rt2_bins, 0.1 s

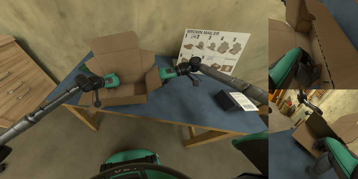R 477 -196 876, 13 37 -92, 4 92 38, 65, tips 15 10 125, 21 88 125, 3 92 126, -13 92 121, -27 86 109. L 535 43 841, 54 -2 -84, -18 98 -13, 0, tips 21 -32 109, 20 -48 108, 6 -46 60, -10 -43 56, -22 -42 50. Base. Head -9 43. Camera 139 -12 1276, 62 -11 -77, -15 -99 2

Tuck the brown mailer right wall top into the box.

0 128 122 128 131 129 128 110 128 136 127 127 124 128 129 122 128 128 127 127 128 128 128 128 128 128 128 128 128 255 128 128 128 128 128 128 128 128 128 128 128 128 128 128 128 128 128 128 128 128
